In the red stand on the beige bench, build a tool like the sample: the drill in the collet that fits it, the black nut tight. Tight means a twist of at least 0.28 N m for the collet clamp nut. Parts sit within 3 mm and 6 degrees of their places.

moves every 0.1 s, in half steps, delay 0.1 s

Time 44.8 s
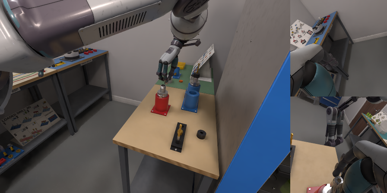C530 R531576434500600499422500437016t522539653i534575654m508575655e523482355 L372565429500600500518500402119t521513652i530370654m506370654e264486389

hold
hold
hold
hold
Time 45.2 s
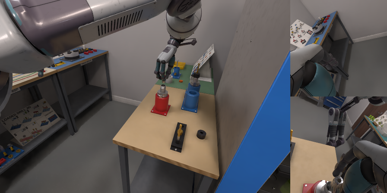C530 R529576437500600500425500434016t522539653i534575654m508575655e520482360 L372565429500600500518500402119t521513652i530370654m506370654e264486389

hold
R498500503
hold
hold
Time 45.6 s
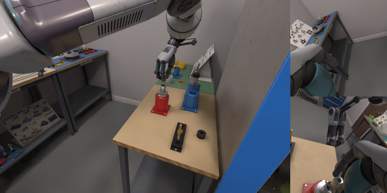C530 R529576437500600500425500434016t522539653i534575654m508575655e521482360 L372565429500600499518500402119t521513652i530370654m506370654e264486389

hold
R501514498
R500530500
R502538501
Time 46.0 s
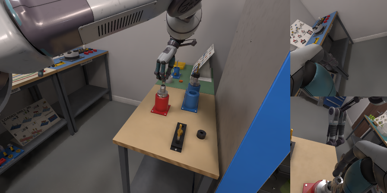C530 R529578437500600500424500434016t522539653i534575654m508575655e521483360 L372565429500600500518500402119t521513652i530370654m506370654e264486389

R502534501
R500526500
R500518500
hold
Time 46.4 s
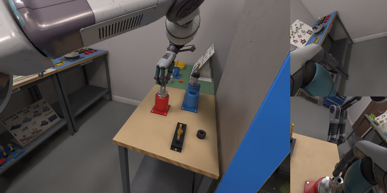C530 R529585437500600500425500434016t522539653i534575654m508575655e520485362 L372565429500600500518500402119t521513652i530370654m506370654e264486389

R500502500
R500502500
hold
Rt501511497i499495498m500495498
Rt500504499i500498499m500498499
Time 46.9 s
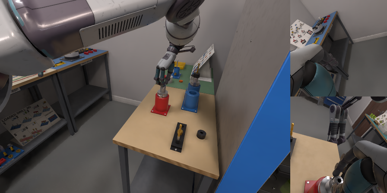C530 R529585437500600500425500434015t522539653i534575654m508575654e520486362 L372565429500600500518500402119t521513652i530370654m506370654e264486389

Rt500499500i500501500m500501500
hold
Ri500501500m500501500
Rt500500499i500501500m500502500
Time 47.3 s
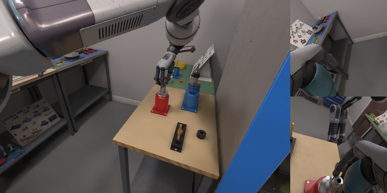C530 R529585437500600500424500434019t522537654i534576654m508575654e520486362 L372565429500600500518500402119t521513652i530370654m506370654e264486389

Rt500498499i500504500m500504500
Rt500494500i500507500m500509501
Rt500491500i500510500m500513501
hold
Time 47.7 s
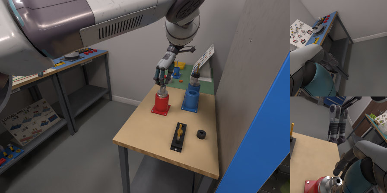C530 R529585437500600500424500434025t522535653i534580654m508580654e520486362 L372565429500600500518500402119t521513652i530370654m506370654e264486389

Rm501504500
hold
R500498500
R500482500
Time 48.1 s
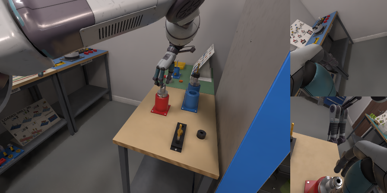C530 R529585437500600500424500434040t522528653i534588654m509589654e520486362 L372565429500600500518500402119t521513652i530370654m506370654e264486389

R500464500
R500456500
R498462499
R500478500
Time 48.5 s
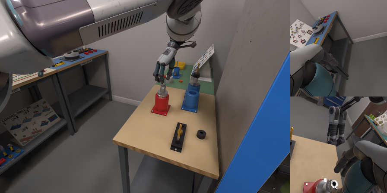C530 R529578437500600501424500435040t522528653i534588654m509589654e521483361 L372565429500600500518500402119t521513652i530370654m506370654e264486389

hold
hold
hold
Ri500501500
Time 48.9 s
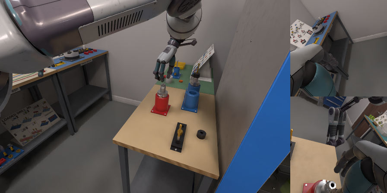C530 R529576437500600500424500434040t522528653i534588654m509589654e520482360 L372565429500600499518500402119t521513652i530370654m506370654e264486389

Rt499496501i499507502m499495497
Rt499483503i496520503m498480484
Rt500473502i492530501m498468463
R500500500t500466498i493530497m500473453
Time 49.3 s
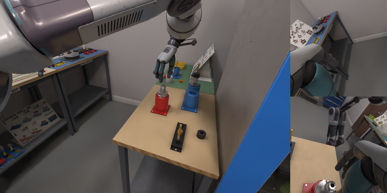C530 R529576437500600500424500434052t521516655i531603657m508574643e520482360 L372565429500600500518500402119t521513652i530370654m506370654e264486389

Rt501475496i493520495m501488464
Rt500486497i495510497m501498478
Rm501500490
Rm500500494
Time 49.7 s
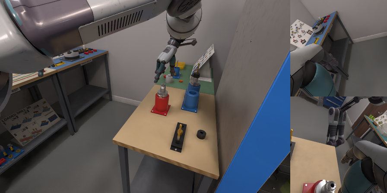C530 R529576437500600500424500434085t521486652i522629653m508554597e520482360 L372565429500600500518500402119t521513652i530370654m506370654e264486389

hold
Rm500500499
R501500496t500506501i500498500
R505504468t500510501i500495501
R509510441500498500500t500512501i500493502
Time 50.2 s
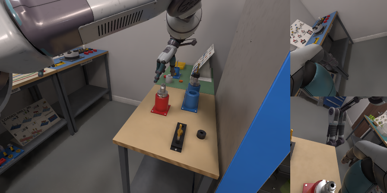C530 R529576437500600500424500434083t521488652i522628653m508554593e521482360 L372565429500600499518500402119t521513652i530370654m506370654e264486389

R512516420500496500500t500511500i500491501e520478439
R513516413t500510500i500490501e498444455
R514514406498498499500t500510500i500490500e491434457
R513516400497496500500t500510500i500490500e496446448
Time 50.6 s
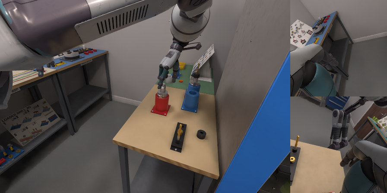C530 R532579422500600501426501433062t522503653i522617655m508554593e524477348 L372565429500600500518500402119t521513652i530370654m506370654e264486389

R516516397t500511500i500490500e499454443
R519520393499496502500t500511500i500490500e497458446
R519520393t500511500i500490500
R517518393497496500500t500509500i500489500
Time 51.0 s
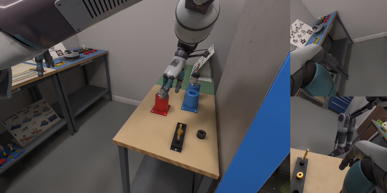C530 R535583400500600501428501431043t522516653i522604655m508554593e524466336 L372565429500600499518499402119t521513652i530370654m506370654e264486389

R515516394t500508500i500489500
R515516394498496499500t500508500i500489500
R515516404t500498500i500499500
R512514420499496502500t500503499i500495499m500500499
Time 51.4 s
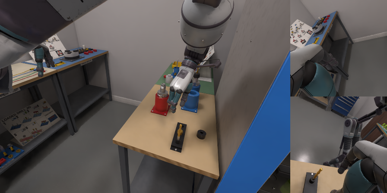C530 R539588377500600501429501429025t522527653i522590655m508554593e522458326 L372565429500600499518499402119t521513652i530370654m506370654e264486389

R508510448t500499500i500497500m500500501
R505504478t500503500i501495500m500500501
Rt500503500
R500500503498500499500t500504500i500498500
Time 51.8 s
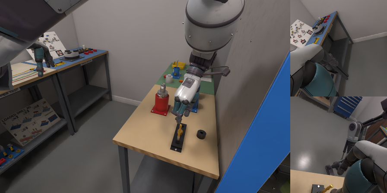C530 R541590365499600501430500428023t522527653i522586655m509554593e520455322 L372565429500600500518500402119t521513652i530370654m506370654e264486389

Ri500496500m500500499
R500512500t500499500i500499500
R499530502t499500500i500499500
R499550502t500501500i500501500
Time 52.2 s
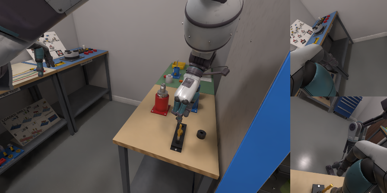C530 R541590366500600500431500428018t522531653i523583655m509554593e521455322 L372565429500600500518500402119t521513652i530370654m506370654e264486389

R499558502
R497554500
R497542500
R500526500
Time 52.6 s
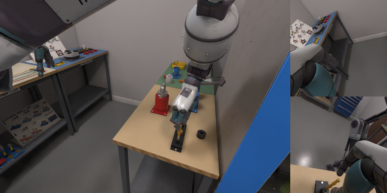C530 R540602366500600500430500428017t521531653i523584655m509554593e524463326 L372565429500600500518500402119t521513652i530370654m506370654e264486389

hold
hold
hold
hold
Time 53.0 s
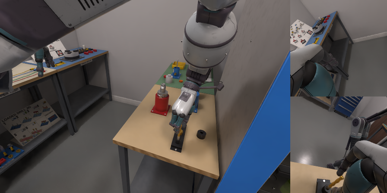C530 R540605366500600500430500428017t522531653i523584655m509554593e525465326 L372565429500600500518500402119t521513652i530370654m506370654e264486389

hold
R501500498
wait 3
Rt500503500i500496500
Rt500504500i500495500
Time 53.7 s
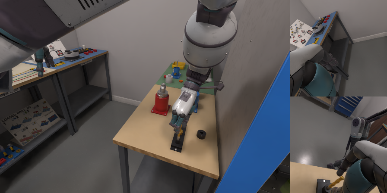C530 R541605366500600500430500428017t522531653i523584655m509554593e525465326 L372565429500600500518500402119t521513652i530370654m506370654e264486389

Rt500504500i500495500
Rt500504500i501495500
Rt500503500i501495500
Rt500503500i501495500
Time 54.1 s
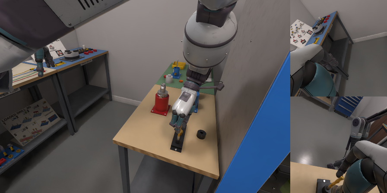C530 R541605366500600500430500428010t522536653i523578655m509554592e525465326 L372565429500600500518500402119t521513652i530370654m506370654e264486389

Rt499503500i500495500
Rt499504500i500495500
Rt500504500i501495500
Rt500504500i501495500
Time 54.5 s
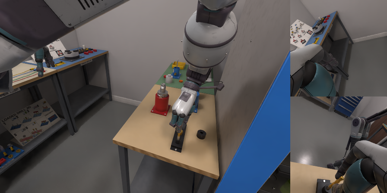C530 R541605366500600500430500428003t521540653i524572655m509554592e525465326 L372565429500600500518500402119t521513652i530370654m506370654e264486389

Rt500504500i500495500
Rt500501500i500497499
Rt501505498i501494497m500500498
Rt501509497i501491496m500499496
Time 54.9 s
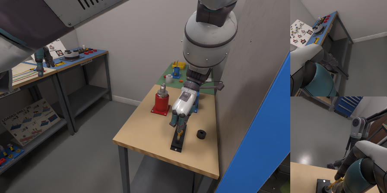C530 R541605366500600500430500428000t521542654i524569656m509554592e525465326 L372565429500600500518500402119t521513652i530370654m506370654e264486389

hold
Ri501491497m500500496
R500498500m500500496
Rm500500496
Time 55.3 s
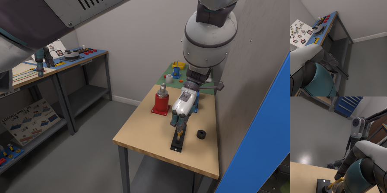C530 R541605366500600500430500428000t521543653i525568655m509554588e525465326 L372565429500600500518500402119t521513652i530370654m506370654e264486389

R500482500m500500496
R500460500
R498440509m500500496
R495432519
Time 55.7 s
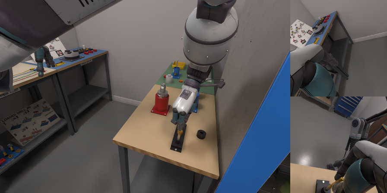C530 R541601366500600500430500428000t521543653i525568655m509554583e524462325 L372565429500600499518500402119t521513652i530370654m506370654e264486389

R492436542500498500500
R488442570m500501498
R487450587499498502500
R488452592499496502500
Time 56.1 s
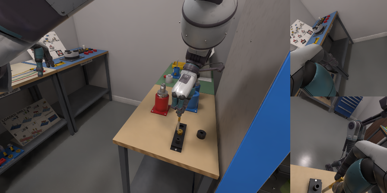C530 R539587374500600501431501427000t521543653i525568655m509554580e521456326 L372565429500600500518500402119t521513652i530370654m506370654e264486389

R486452591500496500500
R484448590
R484448590500498500500
R484450590500496500500
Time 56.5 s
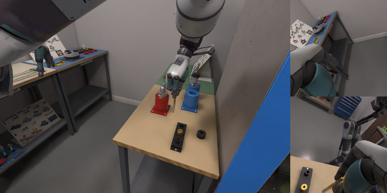C530 R536576394500600500433500426000t521543653i525568655m509555579e520458333 L372565429500600500518500402119t521513652i530370654m506370654e264486389

R484452590
R486452591502496501500
R486450591
R484450590501498498500
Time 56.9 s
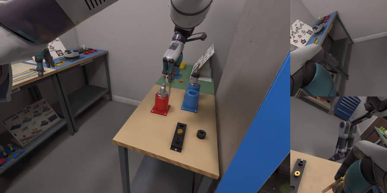C530 R532565413500600499435500424000t521543653i525568655m509555579e519462343 L372565429500600500518500402119t521513652i530370654m506370654e264486389

R484452587501496498500
R485454586
R489478565
R494512536
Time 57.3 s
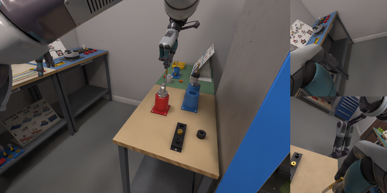C530 R529555432500600499437500423000t521543653i525568655m509555579e513464358 L372565429500600500518500402119t521513652i530370654m506370654e264486389

R500524513
hold
hold
hold
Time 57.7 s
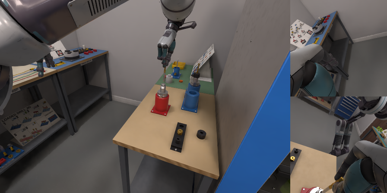C530 R528557437500600500437500423000t521543653i525568655m509555579e512466363 L372565429500600500518500402119t521513652i530370654m506370654e264486389

hold
Rt502509498m500501500
R500504500
R500512500
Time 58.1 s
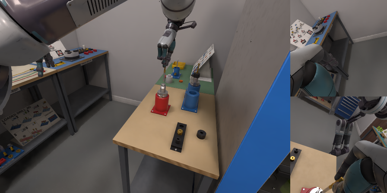C530 R528557437500600500437500423000t521543653i525568655m509555579e512466362 L372565429500600500518500402119t521513652i530370654m506370654e264486389

R500520500
R502524501
R502522501
R500512500
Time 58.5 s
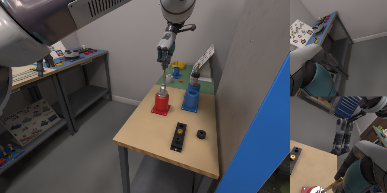C530 R528561437500600500437500423000t521543653i525568655m509556579e512468363 L372565429500600500518500402119t521513652i530370654m506370654e264486389

hold
hold
hold
R500502500
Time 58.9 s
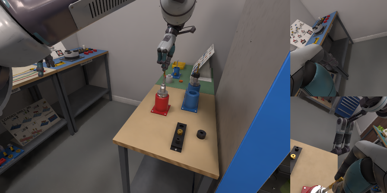C530 R528562437500600500437500423000t521543653i525568655m509556579e512468364 L372565429500600500518500402119t521513652i530370654m506370654e264486389

R500512500500498500500
R500524500
R500534500
R500536500
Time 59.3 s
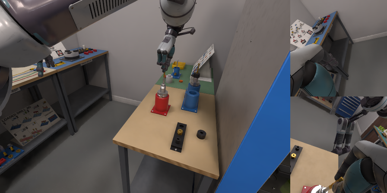C530 R528565437500600500437500422000t521543653i525568655m509556579e512469364 L372565429500600500518500402119t521513652i530370654m506370654e264486389

R500532500
R500524500
R500512500
hold
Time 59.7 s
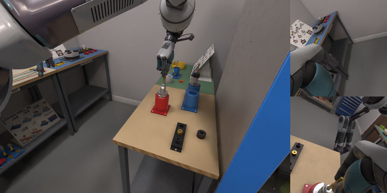C530 R528572437500600500437500422000t521543653i525568655m509556579e513472366 L372565429500600500518500402119t521513652i530370654m506370654e264486389

R500500497
hold
Ri501492498
Rt502502500i500502501m500499504
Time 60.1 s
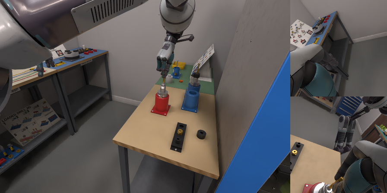C530 R528572437500600500437500422000t521543653i525568655m509556579e513472365 L372565429500600500518500402119t521513652i530370654m506370654e264486389

Rt501485503i500522503m499499528
Rt499464503i503544502m498526563
Rt500454500i506546500m500557567
Rt500459496i506536496m502573542
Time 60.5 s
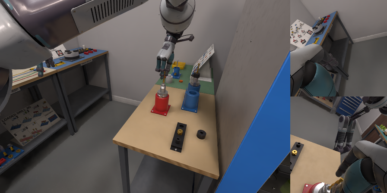C530 R528572437500600500437500422025t522528656i525592658m507555613e513472365 L372565429500600500518500402119t521513652i530370654m506370654e264486389

Ri507520496m502551512
Rt500488497i504510497
Rt500496499m500507499
R500496500t500504501i501499500m500500499
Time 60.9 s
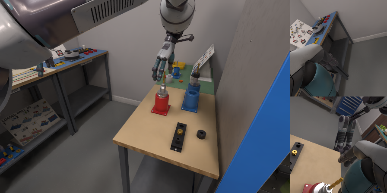C530 R528572437500600500437500422119t522488652i533627655m509628655e513472365 L372565429500600500518500402119t521513652i530370654m506370654e264486389

R500472500t500509501i500496500m500495499
R502452497t500512501i500494500m500491500
R517466478500490500500t500511500i500495498m500490500
R535498453500480500500m500489500
